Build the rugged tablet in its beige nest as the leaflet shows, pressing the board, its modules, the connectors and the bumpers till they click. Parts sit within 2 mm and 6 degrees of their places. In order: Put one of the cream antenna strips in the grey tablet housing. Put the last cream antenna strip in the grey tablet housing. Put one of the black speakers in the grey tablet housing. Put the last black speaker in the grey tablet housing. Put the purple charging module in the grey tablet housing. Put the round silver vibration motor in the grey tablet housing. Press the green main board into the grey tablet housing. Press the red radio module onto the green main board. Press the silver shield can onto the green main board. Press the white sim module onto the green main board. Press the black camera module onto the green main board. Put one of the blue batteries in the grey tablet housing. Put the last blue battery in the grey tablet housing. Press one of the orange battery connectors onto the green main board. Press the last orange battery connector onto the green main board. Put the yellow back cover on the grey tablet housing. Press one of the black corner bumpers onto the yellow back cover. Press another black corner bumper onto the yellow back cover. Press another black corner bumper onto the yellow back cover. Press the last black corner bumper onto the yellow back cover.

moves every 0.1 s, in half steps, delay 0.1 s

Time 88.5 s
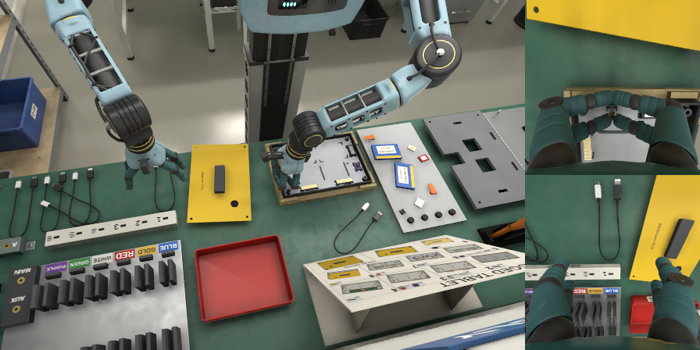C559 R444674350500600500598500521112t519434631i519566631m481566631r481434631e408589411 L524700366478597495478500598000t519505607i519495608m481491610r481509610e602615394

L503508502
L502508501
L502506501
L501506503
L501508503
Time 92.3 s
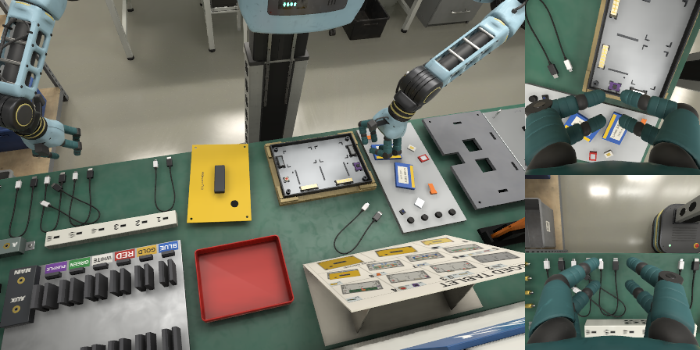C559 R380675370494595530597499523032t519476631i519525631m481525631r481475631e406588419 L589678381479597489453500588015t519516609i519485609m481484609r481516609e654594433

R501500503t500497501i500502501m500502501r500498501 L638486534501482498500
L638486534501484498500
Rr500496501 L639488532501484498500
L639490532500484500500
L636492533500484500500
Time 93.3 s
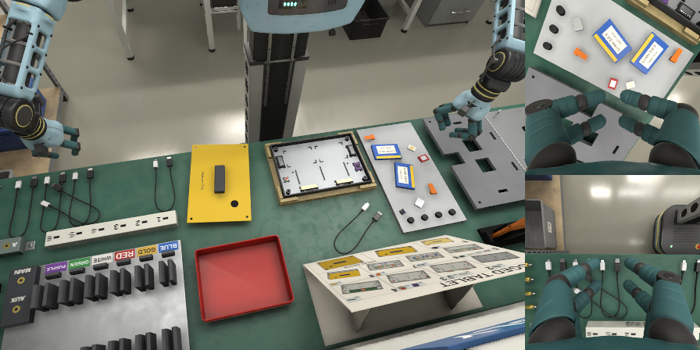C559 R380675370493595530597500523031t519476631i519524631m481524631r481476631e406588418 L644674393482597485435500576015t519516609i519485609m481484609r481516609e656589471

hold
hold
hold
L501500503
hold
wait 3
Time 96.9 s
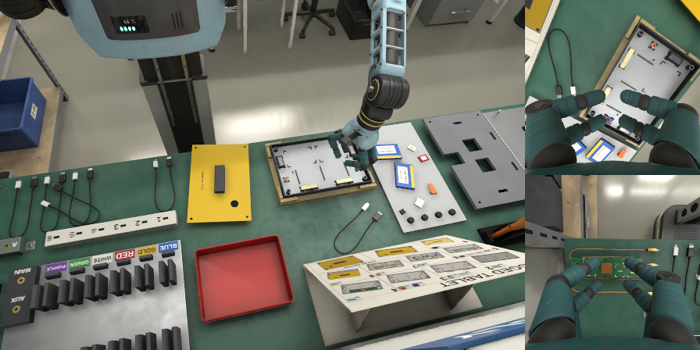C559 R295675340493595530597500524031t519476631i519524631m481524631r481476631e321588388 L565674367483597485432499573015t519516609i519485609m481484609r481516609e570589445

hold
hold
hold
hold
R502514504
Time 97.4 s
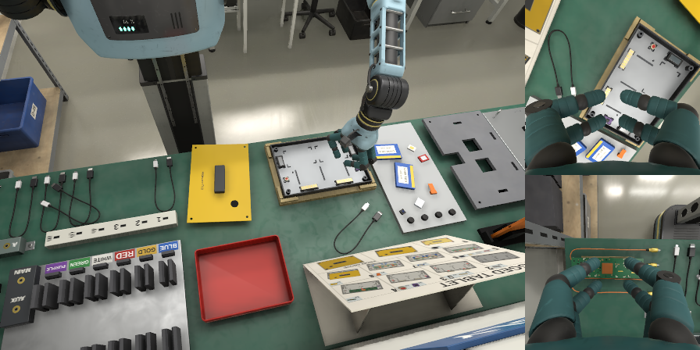C559 R295675340493595530597500524031t519476631i519524631m481524631r481476631e321588388 L564674366483597485432499573015t519516609i519485609m481484609r481516609e570589445

R502532504
R501552503
R501564503
R501564503
R501554503499500502500
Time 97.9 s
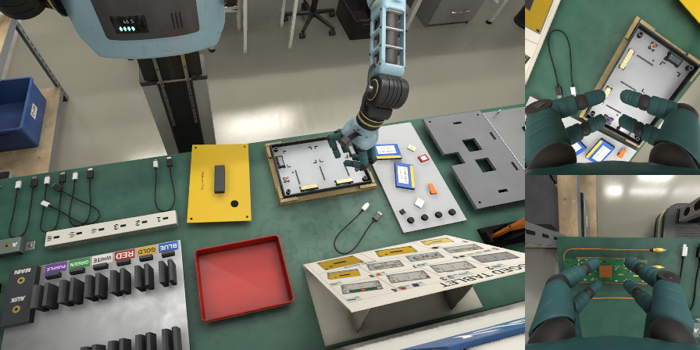C559 R295684340493595530597499524031t519476631i519524631m481524631r481476631e322590384 L564674366483597485432499573015t519516609i519485609m481484609r481516609e570589445

R501534503
hold
hold
hold
R499498502
hold
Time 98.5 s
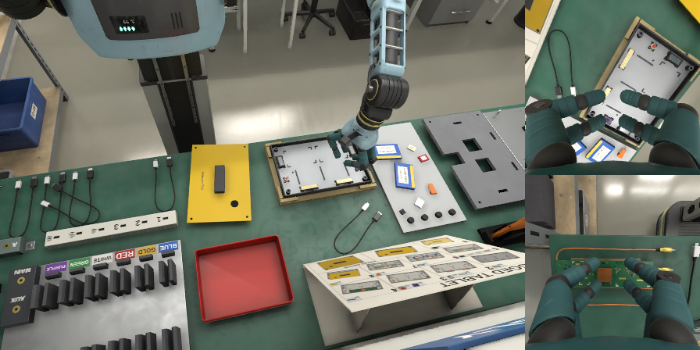C559 R295690340493595530597500524031t519476631i519524631m481524631r481476631e323592380 L564674366483597485432499573015t519516609i519485609m481484609r481516609e570589445

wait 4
R494508503500502500500
R486516504
R481522505500504500500
R481522505
R485524505
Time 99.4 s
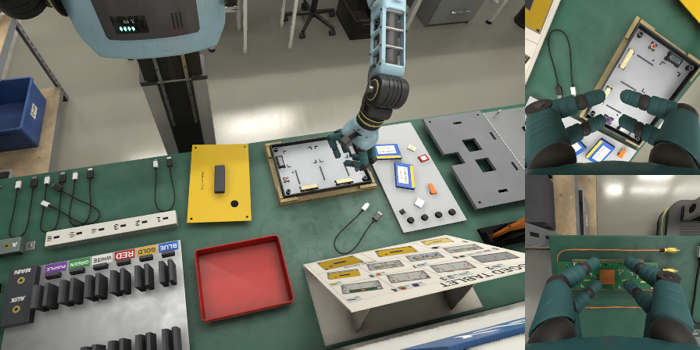C559 R293692341493595530597500523031t519476631i519524631m481524631r481476631e324593378 L564674366483597485432499573015t519516609i519485609m481484609r481516609e570589445

R494526503
R498522503
R500516500
hold
hold
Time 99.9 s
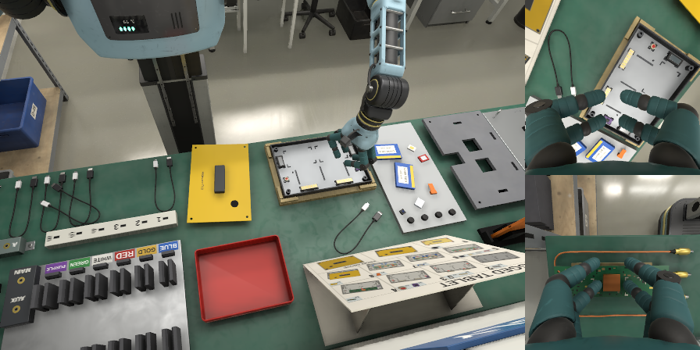C559 R291697341493595530598500522031t519476631i519524631m481524631r481476631e325596375 L564674366483597485432499573015t519516609i519485609m481484609r481516609e570589445

hold
Rt500505500i500495500m500495500r500505500
hold
R501498503t500505500
Rt500505500i500495500m500495500r500504500
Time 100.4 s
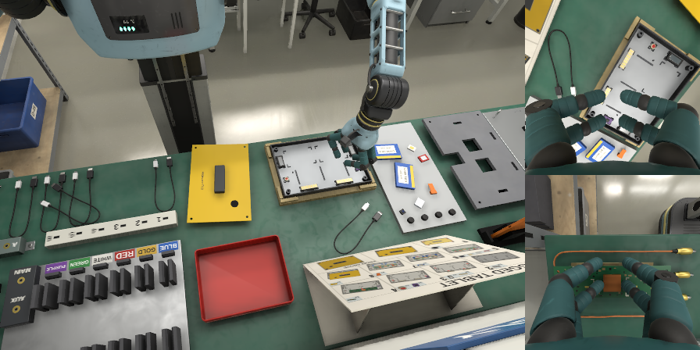C559 R291698341493595530598500522024t519480631i519520631m481520631r481480631e326597375 L564674366483597485432499573015t519516609i519485609m481484609r481516609e570589445

Rt500505500i500495500m500495500r500504500
Rt500505500i500495500m500495500r500504500
Rt500505500i500495500m500495500r500505500
Rt500505500i500495500m500495500r500505500
Rt500505500i500495500m500495500r500505500
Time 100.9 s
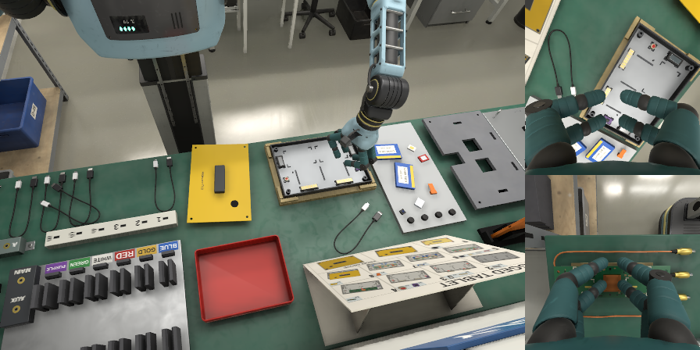C559 R291697341493595530598500522010t519487631i519513631m481515631r481484631e325596375 L564674366483597485432499573015t519516609i519485609m481484609r481516609e570589445

Rt500505500i500495500m500494500r500506500
Rt500505500i500495500m500494500r500503500
Rt500505500i500495500m500499499r500501499
Rt500501500i500499500m500497499r500504499
Rt500507496i500488494m500485493r500516493
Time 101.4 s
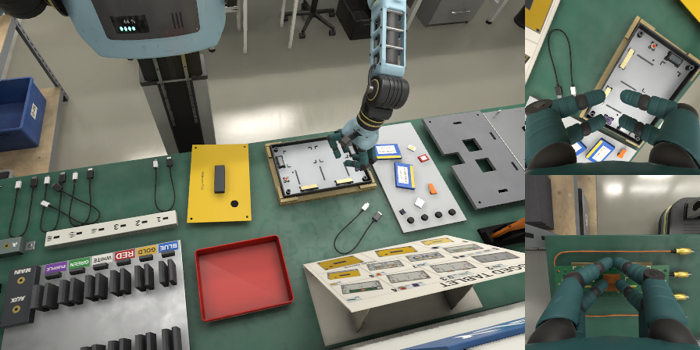C559 R291697341493595530598500522000t519494632i519508631m481512632r481485632e325596375 L565674366483597485432499573015t519516609i519485609m481484609r481516609e570589444

Rt500517489i500473483m500470483r500531483
Rt500526481i500462468m500457467r500543468
Rt500527480i500460465m500455463r500546464
Ri500461465r500546463
hold
R499498502
R499492502
R499478502
R501462503
R501454503
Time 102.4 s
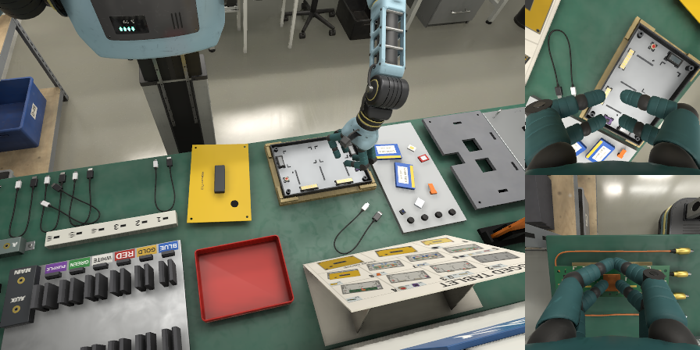C559 R291696341493595530598500522000t519497629i519506630m481512632r481486632e325596376 L564674366483597485432499573015t519516609i519485609m481484609r481516609e570589445

R501456503
R501466503
hold
hold
hold
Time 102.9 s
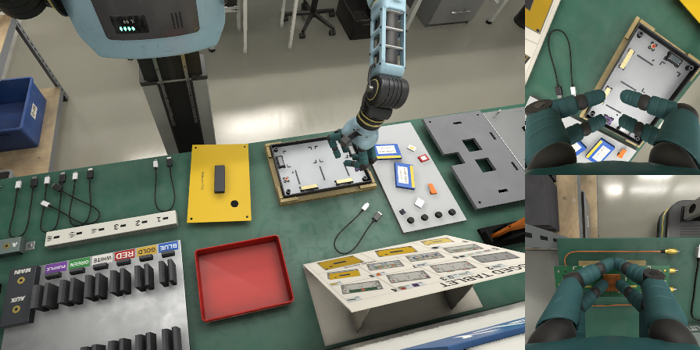C559 R291689341493595530598500522000t519497629i519506630m481512632r481486632e323592380 L564674366483597485432499573015t519516609i519485609m481484609r481516609e570589445

hold
R503484502
R510474503
R535472504
R561478506
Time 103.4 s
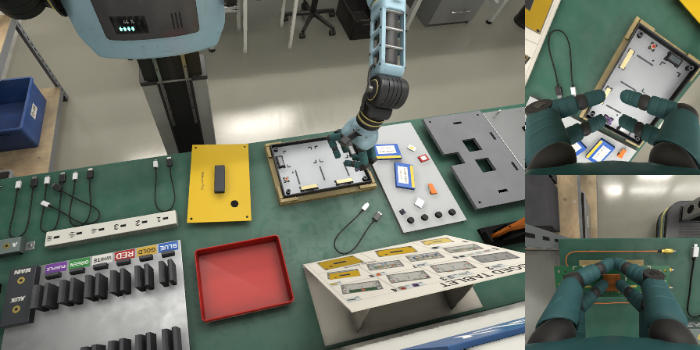C559 R292686341493595530598500522000t519497629i519506630m481512632r481486632e323591382 L564674366483597485432499573015t519516609i519485609m481484609r481516609e570589445

R595486504
R619490507
R634494509
R640494510498502499500
R643494509
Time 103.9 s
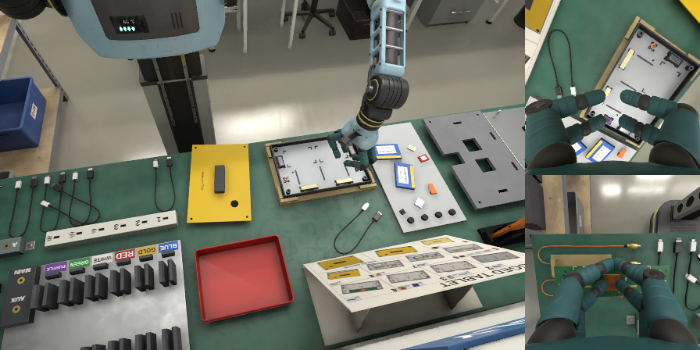C559 R314683342492595530598501522000t519497629i519506630m481512632r481486632e321588388 L564674366483597485432499573015t519516609i519485609m481484609r481516609e570589444

R643492509
R643492509
R644492512
R645492510
R645490510499500497500
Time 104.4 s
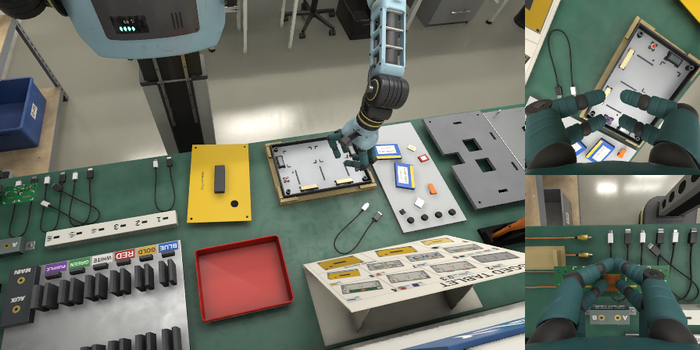C559 R344682343492595529598501522000t519497629i519506630m481512632r481486632e321588387 L564674366483597485432499573015t519516609i519485609m481484609r481516609e570589444

R643490509
R643490509
R642490511e529528427
R642490511e540526417
R641488508
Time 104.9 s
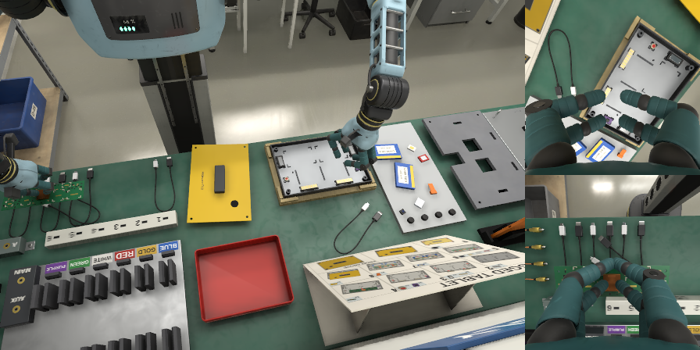C559 R374680345493596528598501522000t519497629i519506630m481512632r481486632e325593375 L565674366483597485432499573015t519516609i519485609m481484609r481516609e570589445

R640488510m500455462
R641488508499500497500
R641488508
R640490510e593530413
R640490510498500499500e600524417
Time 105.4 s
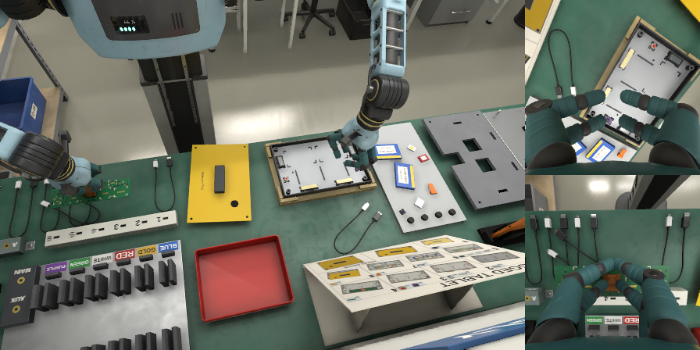C559 R404678346493596528598501522000t519497629i519506630m481512632r481486632e338599356 L565674366483597485432499573015t519516609i519485609m481484609r481516609e570589445

R643490509
R641490508
R643492509
R640492510
R643494509498500496500
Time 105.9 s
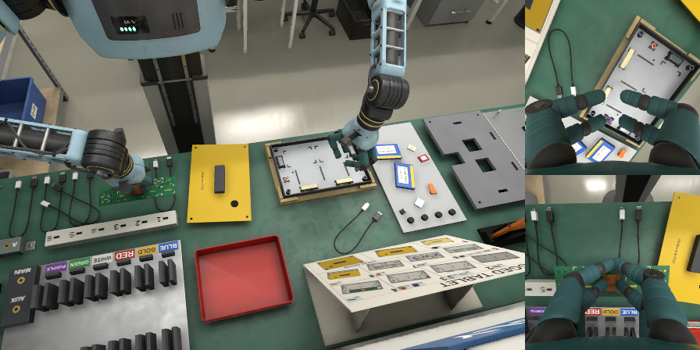C559 R434676348492596528598502522000t519497629i519506630m481512632r481486632e362605340 L565674366483597485432499573015t519516609i519485609m481484609r481516609e570589445

R640494510e631514477
R634494509e628508487
R622496509
R603498507
R580498505
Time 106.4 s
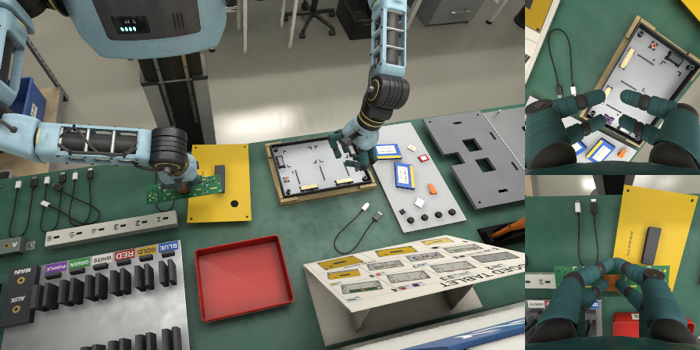C559 R463675350492596527597502522000t519497629i519506630m481512632r481486632e389608336 L565674366483597485432499573015t519516609i519485609m481484609r481516609e570589445

R549498503
hold
hold
hold
hold
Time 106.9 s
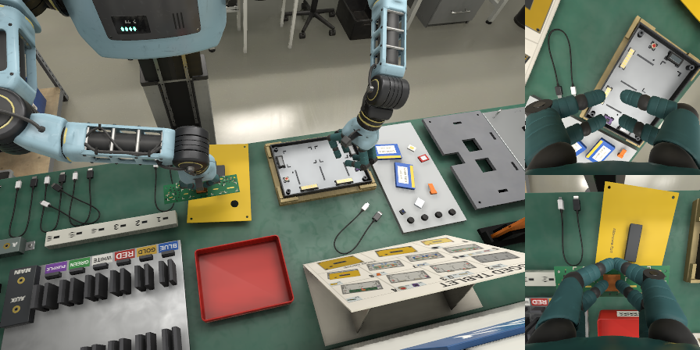C559 R471675350493596527598501522000t519497629i519506630m481512632r481486632e399609337 L565674366483597485432499573015t519516609i519485609m481484609r481516609e570589445

hold
hold
hold
R496500500
hold
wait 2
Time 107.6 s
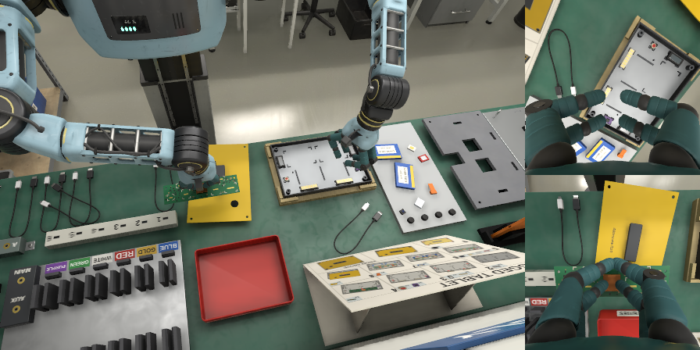C559 R471675350493596527598501522000t519497629i519506630m481512632r481486632e399609337 L565674366483597485432499573015t519516609i519485609m481484609r481516609e570589445

hold
B500504500
B499511500
B498520499
B497528499
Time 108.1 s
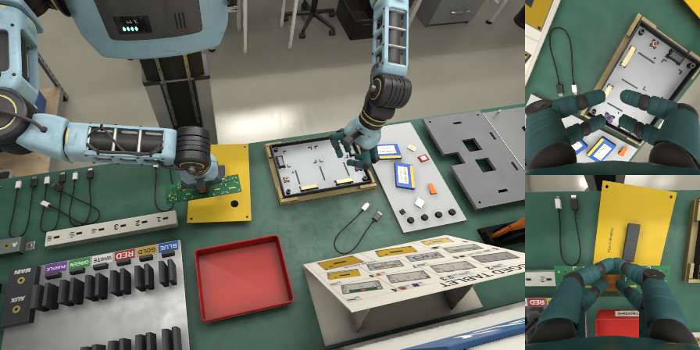C559 R473675350494596527598500522000t519497629i519506630m481512632r481486632e401609337 L567674367483597485432500573015t519516609i519485609m481484609r481516609e572589445

B496535500
B496541500
B496546499
B495550499
B495554499
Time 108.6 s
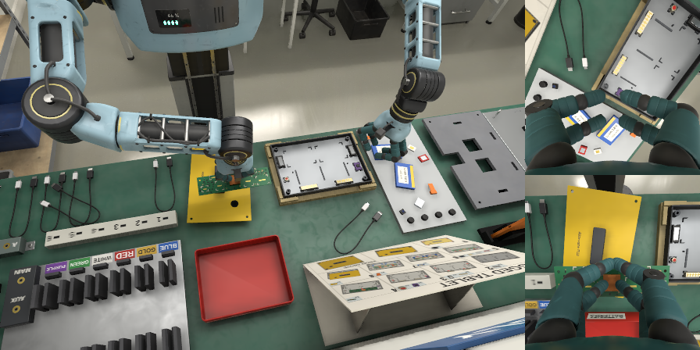C559 R494675357493596527598501522000t519497629i519506630m481512632r481486632e420609344 L588674374483597485432499573015t519516609i519485609m481484609r481516609e591589451

B495557498
B494558498
B494558499
B494557499
B495555499
